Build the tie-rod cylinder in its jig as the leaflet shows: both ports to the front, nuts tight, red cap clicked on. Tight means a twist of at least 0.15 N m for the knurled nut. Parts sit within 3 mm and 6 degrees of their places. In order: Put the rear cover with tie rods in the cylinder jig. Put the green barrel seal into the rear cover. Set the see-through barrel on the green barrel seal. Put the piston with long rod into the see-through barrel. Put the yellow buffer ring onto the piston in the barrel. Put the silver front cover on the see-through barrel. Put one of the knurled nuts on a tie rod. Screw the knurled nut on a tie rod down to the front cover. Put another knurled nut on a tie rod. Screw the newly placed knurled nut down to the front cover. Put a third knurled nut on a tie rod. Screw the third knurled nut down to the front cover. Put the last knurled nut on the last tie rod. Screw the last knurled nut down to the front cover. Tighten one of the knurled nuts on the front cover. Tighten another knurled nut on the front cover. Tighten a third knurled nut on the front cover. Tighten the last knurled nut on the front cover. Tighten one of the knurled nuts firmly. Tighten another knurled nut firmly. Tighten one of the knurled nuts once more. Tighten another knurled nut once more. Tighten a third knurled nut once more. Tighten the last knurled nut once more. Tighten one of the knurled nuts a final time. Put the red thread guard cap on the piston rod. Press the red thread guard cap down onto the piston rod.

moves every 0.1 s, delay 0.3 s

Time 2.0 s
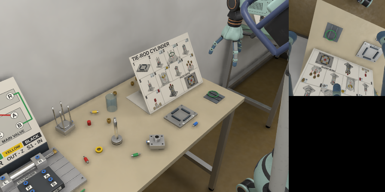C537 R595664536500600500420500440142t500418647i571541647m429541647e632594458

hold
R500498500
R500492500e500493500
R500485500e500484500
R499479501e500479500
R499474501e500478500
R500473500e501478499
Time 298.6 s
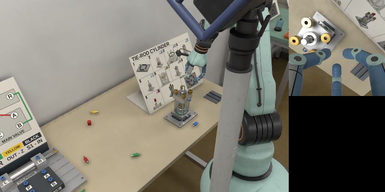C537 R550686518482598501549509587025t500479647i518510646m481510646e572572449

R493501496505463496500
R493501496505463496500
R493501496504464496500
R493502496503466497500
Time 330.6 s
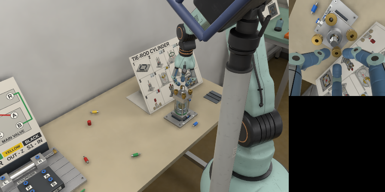C537 R541685513500600500413500549024t500479646i517509645m483510646e565572447

R495484495500466500500
R495487495500471499500
R495490496500478499500
R496494496499484500500
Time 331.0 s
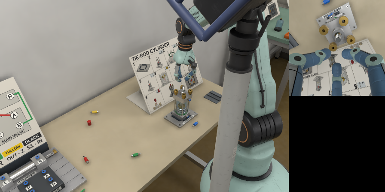C537 R539678511499600500400499505024t500479647i517510646m483510646e566569442

R496497496499487500500
R496501496500488500500
R496505496500487500500
R496509496500481500500
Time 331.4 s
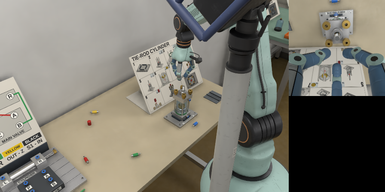C537 R537675509500600500403500478025t500479647i518510646m483510646e566568440

R496512496500475500500
R495515495500469500500
R495517495500466500500
R496518495500465500500
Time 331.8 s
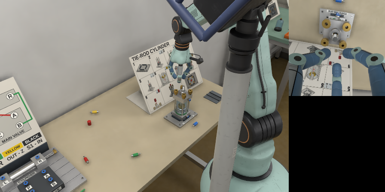C537 R535679508500600500413500451025t500479647i518510646m483510646e565569441

R497518496500465500500
R498516498500472500500
R499515499500479500500
R499515500500488501500
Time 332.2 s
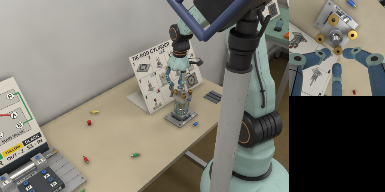C537 R533686506500600500448500414025t500479647i518510646m483510646e563570444

R500514500t500506500i495498500m504498500
R500509500t500511500i491495500
Rt500505500i494497500m504498500
R500500500i501500500m504497500
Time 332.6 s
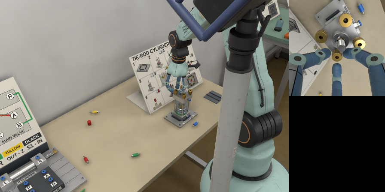C537 R533693506500600500467500406023t500480647i517510646m483510647e561572447

Rt500506497i494496496m505497497
Rt500513494i486492492m513492492
Rt500516492i482490490m516491490
hold
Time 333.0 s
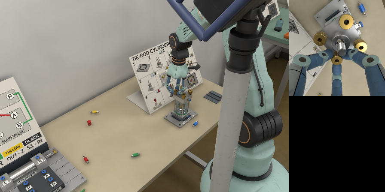C537 R533693506500600500467500406015t500485647i514508646m486508647e561573447

Rt500514493i484490491
R500501500
R500502500500501500500
R499502500500508500500
R499503500500516500500t500516492i482488489m518490489
R500503500500519500500t500517491i480488487m519489488
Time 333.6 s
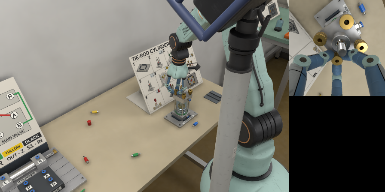C537 R533694506500600500466500406013t500486647i513508646m487508646e561573447

R500502500500519500500t500519490i477487485m520487487
R500502500500519500500i477488485m519486487
R500502500500519500500
R500502500500512500500
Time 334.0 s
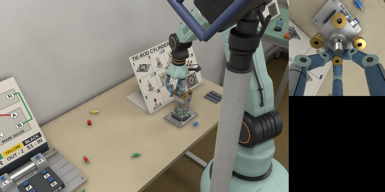C537 R533694506500600500446500416013t500486646i514506646m488509646e561573447

hold
hold
hold
hold
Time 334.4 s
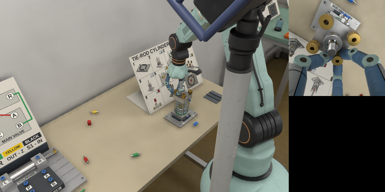C537 R533694506500600500430500429013t500486646i514506646m488509646e561573447

Rt500511495i486494493m511491494
Rt500501500i498499500m501499500
Rt500498500i502501500m498501500
Rt500496500i503502500m497502500
Rt500493499i505503499m494503499
Rt500493499i505504499m494502500
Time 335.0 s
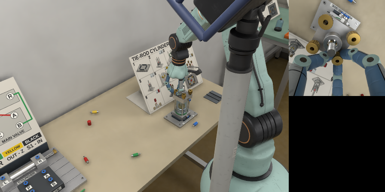C537 R533694506500600500430500429016t500485647i515507647m487510646e561573447

Rt500496500i502502500m497500501
hold
Rm500499501
hold
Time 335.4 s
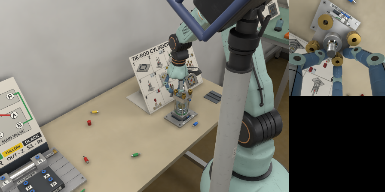C537 R533694506500600500430500429028t500478647i519511646m481511647e561573448

hold
R500499500500488500500
R500497500500476500500
R500497500500471500500
R500499500500473500500t500506500i495498500m506497500
R500500500500484500500t500504500i498499500m503498499
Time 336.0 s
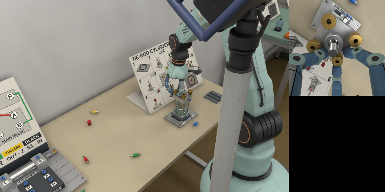C537 R533694506500600500443500418028t500478647i519511646m481511647e561573447

Rt500508497i492494496m510494495
R500500500500499500500t500514494i483489491m518490490
Rt500517491i479487487m522487486
Rt500510495i486492493m515491492
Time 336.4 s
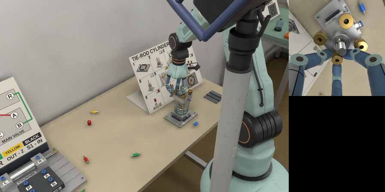C537 R533693506500600500466500406018t500483646i515509646m486508646e561573447

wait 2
Rm514492492
R500501500
R500503500500501500500
R500503500500505500500
R500503500500509500500t500511495i484492491m516490491
R500503500500511500500t500513494i482491489m518489489
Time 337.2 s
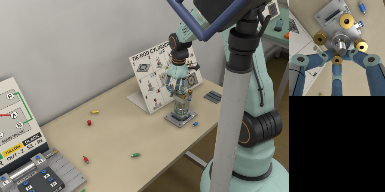C537 R533694506500600500466500406013t500485645i513507645m487507645e561573447

R500503500500512500500t500514493i480490487m520488487
R500503500499512499500
R500502500499512499500
R500502500500512500500
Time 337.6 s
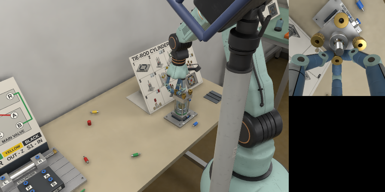C537 R533694506500600501452500412013t500486645i513507645m488507645e561573447

R500502500500512500500
R500502500500512500500
R500503500500511500500
R500502500500507500500
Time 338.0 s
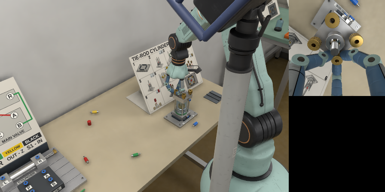C537 R533694506500600500438500422013t500485645i513507645m487507645e561573447

hold
hold
hold
hold
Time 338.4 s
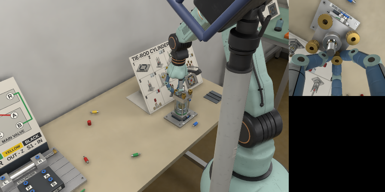C537 R533694506500600500430500429013t500485645i513507645m488507645e561573447

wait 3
Rt500510495i487493493m514492492
Rt500502499i497498499m503498499
Rt500498500i501501500m499501500
Rt500497500i503502500m497502500
Rt500497500
hold
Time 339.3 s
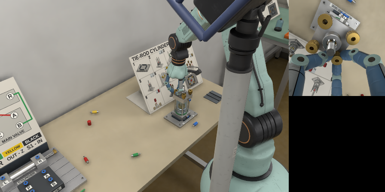C537 R533694506500600500430500429015t500484645i514508645m487507646e561573447

R500500500500496500500m498501500
R500499500500486500500t500498501i502501501m497502501
R500498500500476500500t500498501
R500498500500471500500t500498501i502501501
